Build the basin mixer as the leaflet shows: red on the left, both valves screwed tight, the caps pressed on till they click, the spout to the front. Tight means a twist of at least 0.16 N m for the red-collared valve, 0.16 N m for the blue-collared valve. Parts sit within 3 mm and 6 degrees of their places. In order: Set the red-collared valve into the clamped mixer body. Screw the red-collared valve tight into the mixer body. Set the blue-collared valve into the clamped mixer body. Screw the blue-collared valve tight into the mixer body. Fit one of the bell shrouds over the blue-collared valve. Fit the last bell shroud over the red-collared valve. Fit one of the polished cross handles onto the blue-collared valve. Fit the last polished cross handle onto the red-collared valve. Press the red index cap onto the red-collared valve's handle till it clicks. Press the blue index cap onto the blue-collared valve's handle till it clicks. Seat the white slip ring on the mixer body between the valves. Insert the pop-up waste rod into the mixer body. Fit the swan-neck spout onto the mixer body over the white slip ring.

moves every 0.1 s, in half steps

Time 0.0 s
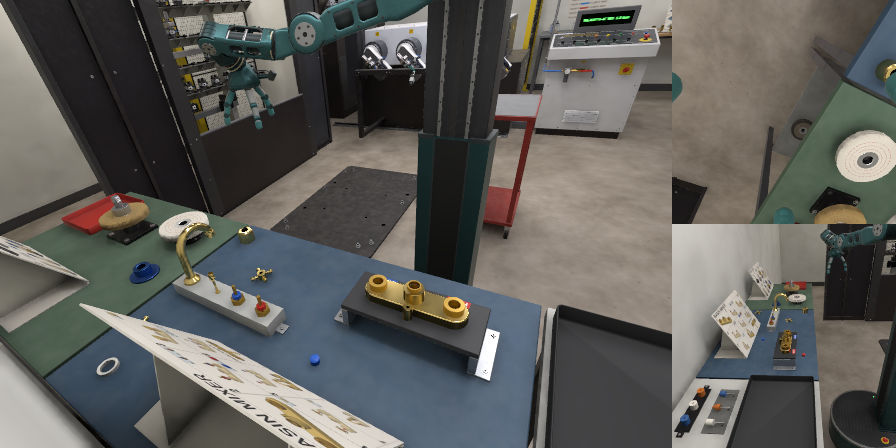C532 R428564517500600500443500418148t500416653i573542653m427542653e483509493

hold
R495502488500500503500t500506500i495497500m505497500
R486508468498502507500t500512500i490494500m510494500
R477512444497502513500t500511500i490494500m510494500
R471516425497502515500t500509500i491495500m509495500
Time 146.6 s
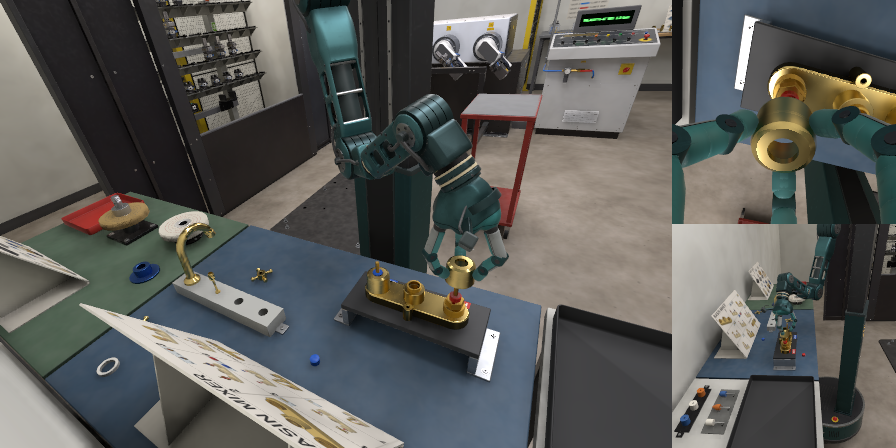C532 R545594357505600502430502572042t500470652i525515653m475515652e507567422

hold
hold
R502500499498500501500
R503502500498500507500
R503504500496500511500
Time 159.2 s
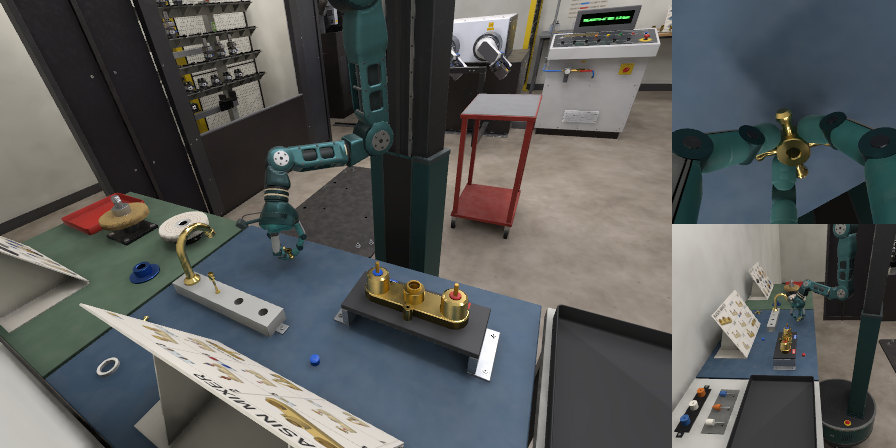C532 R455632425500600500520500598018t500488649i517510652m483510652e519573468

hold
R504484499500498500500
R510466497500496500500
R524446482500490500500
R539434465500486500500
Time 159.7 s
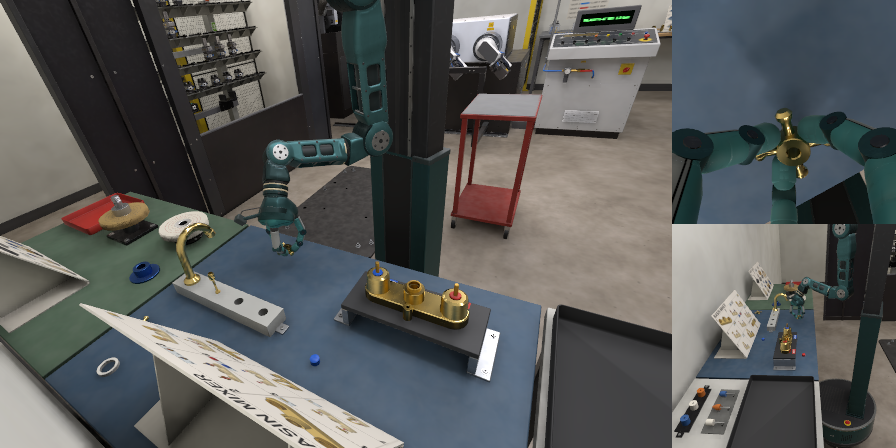C532 R457626423500600500516500599018t500488649i517510652m483510652e519573468

R551434452500486500500
R562440446500486500500
R569444442499484498500
R572450440499484498500
R572454437499484498500
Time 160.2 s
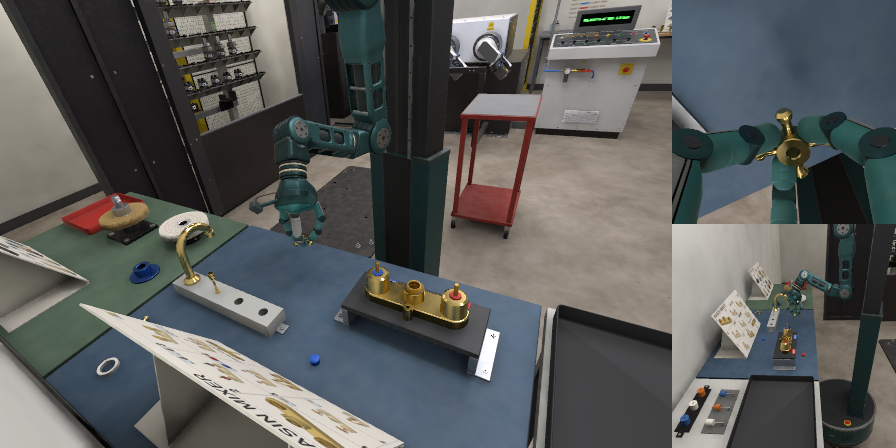C532 R473610408499600500502500600018t500488649i517510652m483510652e518572471

R574458435499484498500
R573462434499486498500
R574466433502486499500
R577468433502484499500
R578470434499484498500
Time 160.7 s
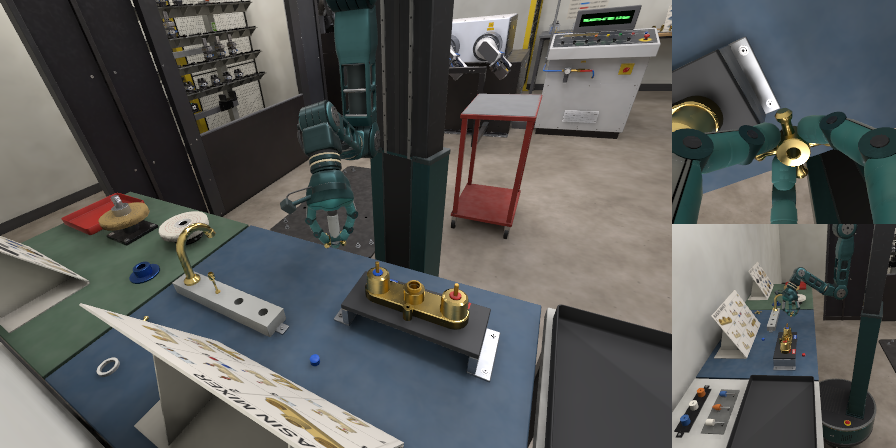C532 R493600391499600501488499599018t500488649i517510652m483510652e511573463

R577472433499484498500
R574476435499484498500
R565484443499488498500
R551492458499490498500
R528506477
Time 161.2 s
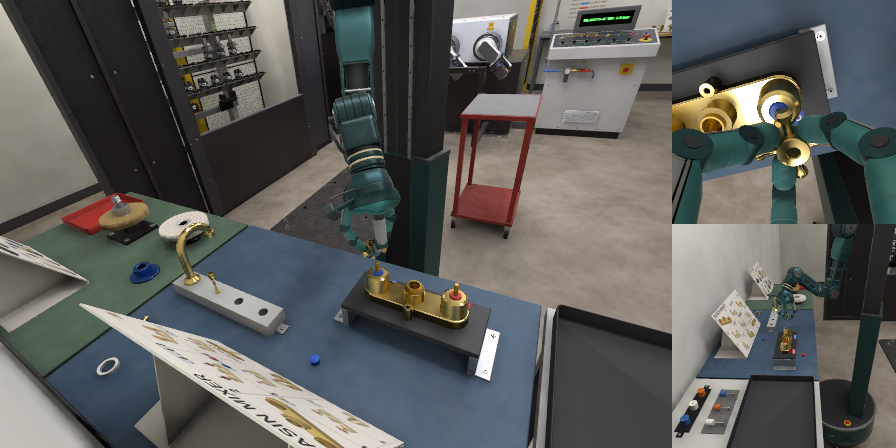C532 R511595375499600500476500597018t500488649i517510652m483510652e510571449

R509518492
R500516500
R498506501
R498500501
hold
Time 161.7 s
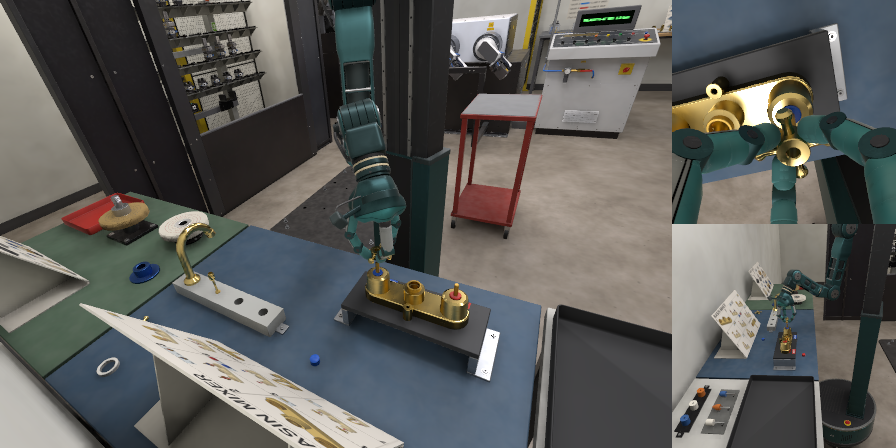C532 R512598374500600500475500597018t500488649i517510652m483510652e511572449

hold
hold
R500508500
R500518500
R500524500
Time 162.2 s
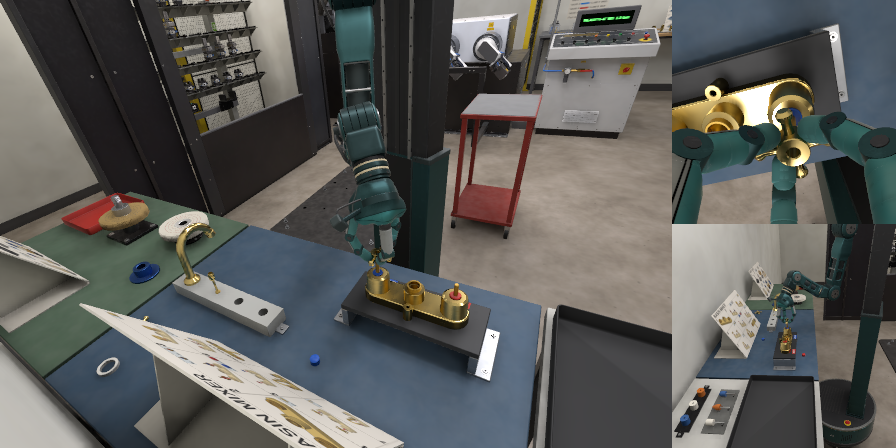C532 R512600374500600500475500597018t500488649i517510652m483510652e511572450

R500526500
R500528500
R500528500
R500522500
R500514500
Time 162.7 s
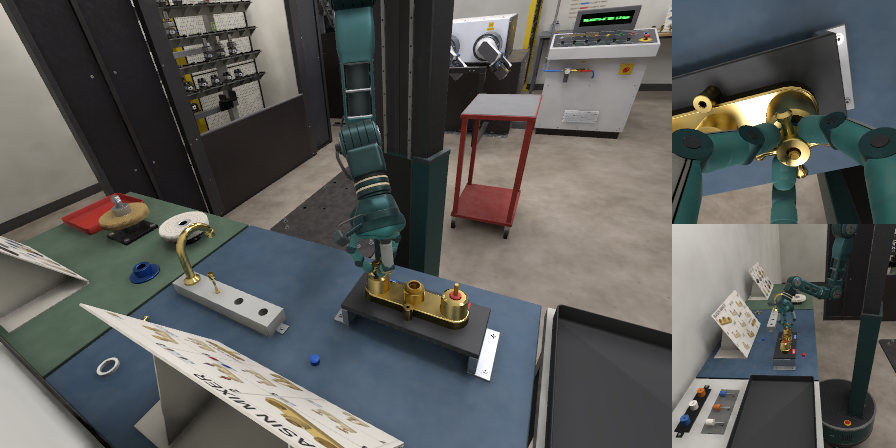C532 R512607374500600500475500597018t500488649i517510652m483510652e511572453

R500508500
hold
hold
Rt500497500i493496496m507496496
R500500500t500484503i505503500m495503500
R500498500t500470504i518511501m481511501
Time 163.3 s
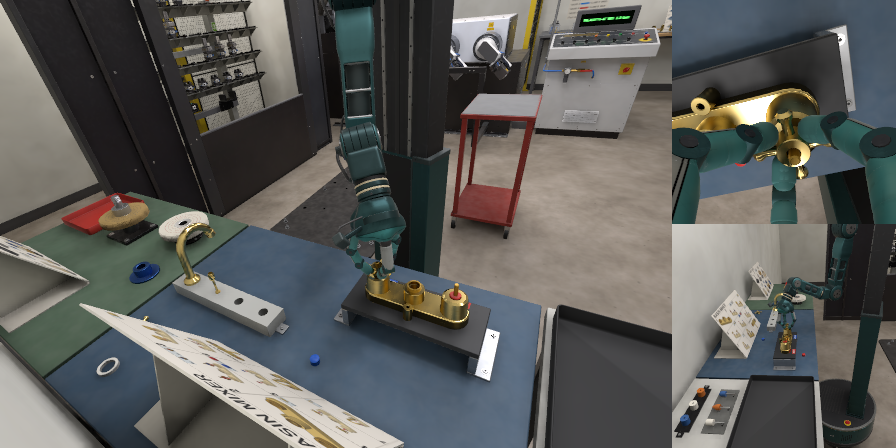C532 R512608374500600500475500597022t500483650i518511651m482510651e511572453

R500494500t500469503i523513501m477513501
R500484500i519511500m480511500
R497472503i510506500m490506500
R481470511500506500500
R459474519500514500500
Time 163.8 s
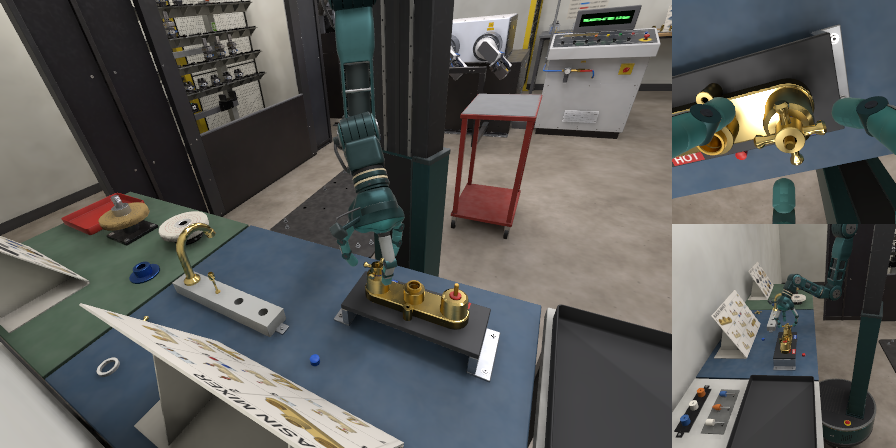C532 R511603375500600499477501597078t500453653i541524653m459524653e511572453

R433484532500522500500
R414492544502526499500
R404498547500530500500
R404502547501530502500
R405504546501528502500
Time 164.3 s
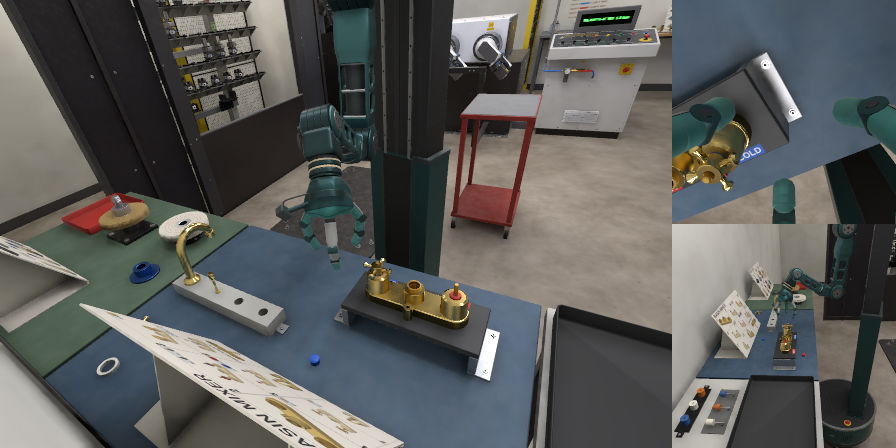C532 R489601386501600499500501600078t500452653i541524653m459524653e509573459

R404506547501528502500
R404508547501530502500
R404508547501530502500
R407508544501528502500
R413510542501526502500
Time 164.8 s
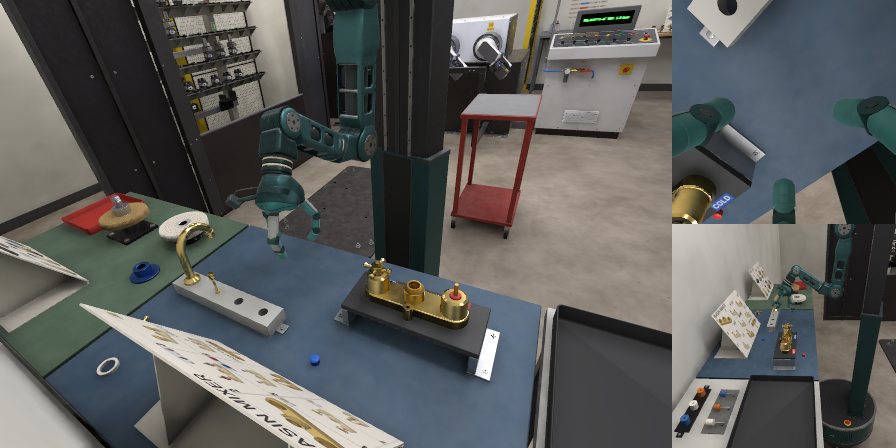C532 R464602398501600499527500596078t500452653i541524653m459524653e507573460

R435512531501520502500
R460510518501512502500
R481506508
R494502502500502503500
hold
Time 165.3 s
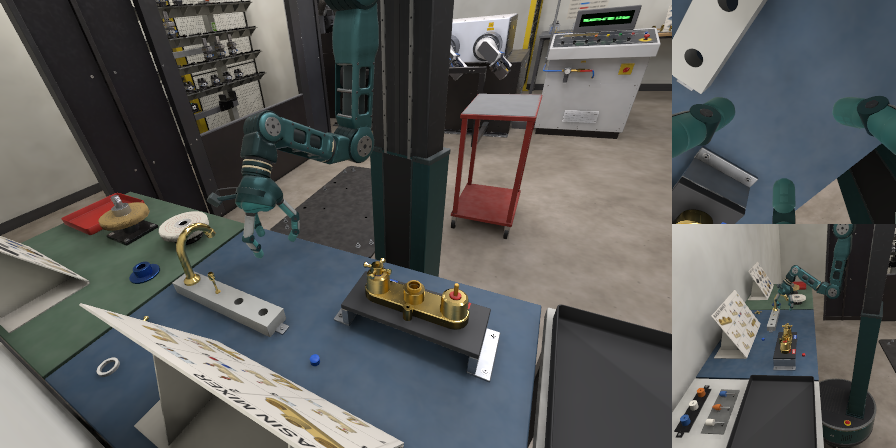C532 R453604403500600500537500593078t500452653i541524653m459524653e506573460

hold
hold
B508500504
B521500510
B536501517
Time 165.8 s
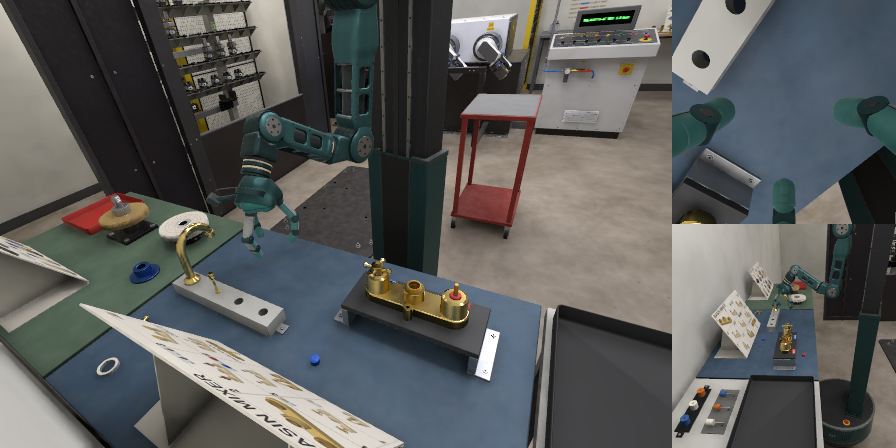C532 R453604401499600499535501593078t500452653i541524653m459524653e503573457

B547501522
B556501526
B560501528
B559502530
R504498502 B554501528
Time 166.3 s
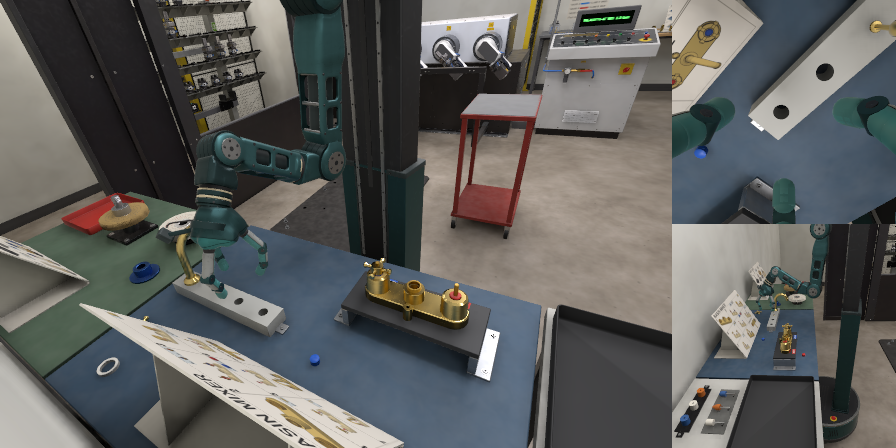C532 R439605372500600500526500597078t500452653i541524653m459524653e485573434

B546501522
B534501516
R501498504 B519500510
hold
hold
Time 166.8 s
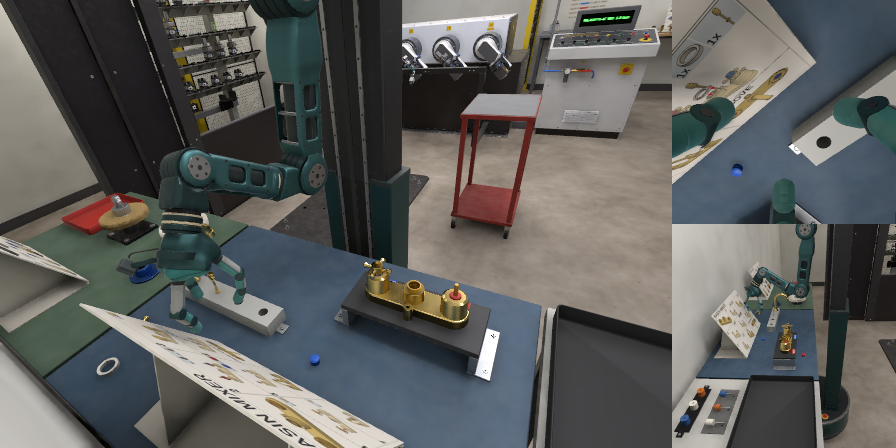C532 R433605356500600500521500598078t500452653i541524653m459524653e476573422

hold
hold
hold
hold
hold
